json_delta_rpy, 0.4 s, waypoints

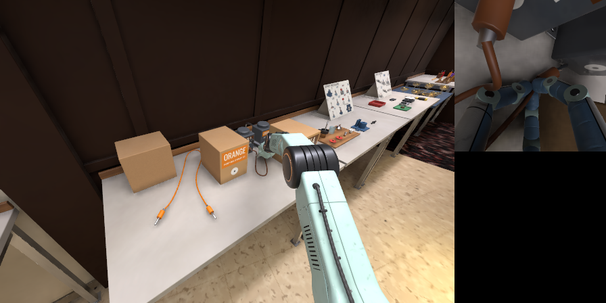R 717 -348 15, 64 -29 -72, -2 -94 35, 3, tips 0 -6 146, 10 5 145, -8 7 147. Base. Camera 61 175 564, 76 -34 -55, -41 -91 0

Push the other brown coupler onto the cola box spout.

{"arm": {"position": {"x": -6.8, "y": -2.6, "z": 14.1}, "rotation": {"roll": 0.4, "pitch": 0.6, "yaw": -0.5}, "grip": 0.00, "thumb": {"thumb_x": 0.0, "thumb_y": 5.0, "thumb_z": -2.0}, "index": {"index_x": -6.0, "index_y": -3.0, "index_z": -3.0}, "middle": {"middle_x": 8.0, "middle_y": -7.0, "middle_z": -5.0}}, "base": {"forward": 0.0, "left": 0.1, "turn_left": 0.0}}
